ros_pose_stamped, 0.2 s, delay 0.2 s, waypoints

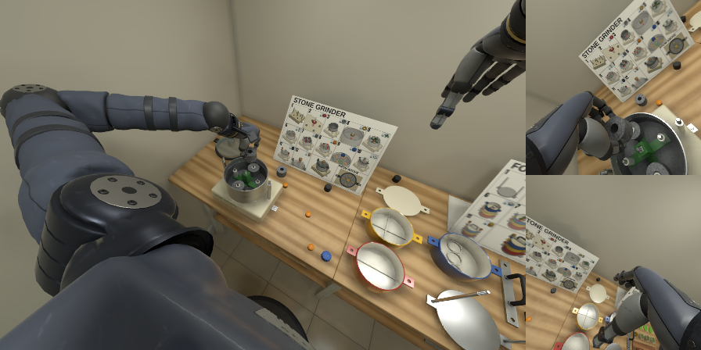R 550 3 517, 0 0 -100, 100 0 0, 96, tips 15 -12 123, 21 106 124, 4 106 125, -13 107 122, -28 104 102. L 453 395 228, 0 0 -100, -100 -7 0, 25, tips 15 -19 124, 15 -73 125, 6 -45 62, -10 -42 56, -22 -42 51. Base. Head 40 52. Camera 108 49 711, 48 40 -78, 64 -77 0
right_pose: {position: {x: 0.5498, y: 0.0026, z: 0.5170}, orientation: {x: -0.707, y: -0.707, z: 0.000, w: 0.000}}
right_gripper: {position: 0.0960}
right_thumb: {thumb_x: 0.0149, thumb_y: -0.0120, thumb_z: 0.1231}
right_index: {index_x: 0.0211, index_y: 0.1057, index_z: 0.1242}
right_middle: {middle_x: 0.0039, middle_y: 0.1062, middle_z: 0.1253}
right_ring: {ring_x: -0.0126, ring_y: 0.1067, ring_z: 0.1216}
right_little: {little_x: -0.0282, little_y: 0.1044, little_z: 0.1022}
left_pose: {position: {x: 0.4531, y: 0.3946, z: 0.2280}, orientation: {x: -0.730, y: 0.683, z: -0.001, w: 0.002}}
left_gripper: {position: 0.0251}
left_thumb: {thumb_x: 0.0154, thumb_y: -0.0188, thumb_z: 0.1244}
left_index: {index_x: 0.0154, index_y: -0.0726, index_z: 0.1254}
left_middle: {middle_x: 0.0063, middle_y: -0.0452, middle_z: 0.0624}
left_ring: {ring_x: -0.0101, ring_y: -0.0422, ring_z: 0.0560}
left_little: {little_x: -0.0219, little_y: -0.0421, little_z: 0.0507}
base: {forward: 0.0000, left: 0.0000, turn_left: 0.000}
head: {pan: 0.698, tilt: 0.900}

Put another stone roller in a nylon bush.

right_pose: {position: {x: 0.5494, y: 0.0026, z: 0.5172}, orientation: {x: -0.707, y: -0.707, z: 0.000, w: 0.000}}
right_thumb: {thumb_x: 0.0149, thumb_y: -0.0119, thumb_z: 0.1231}
left_pose: {position: {x: 0.4299, y: 0.4210, z: 0.2268}, orientation: {x: -0.719, y: 0.695, z: -0.001, w: 0.001}}
left_gripper: {position: 0.0096}
left_thumb: {thumb_x: 0.0165, thumb_y: -0.0362, thumb_z: 0.1212}
left_index: {index_x: 0.0171, index_y: -0.0559, index_z: 0.1217}
left_middle: {middle_x: 0.0063, middle_y: -0.0444, middle_z: 0.0630}
left_ring: {ring_x: -0.0106, ring_y: -0.0417, ring_z: 0.0566}
left_little: {little_x: -0.0215, little_y: -0.0421, little_z: 0.0506}
head: {pan: 0.685, tilt: 0.898}
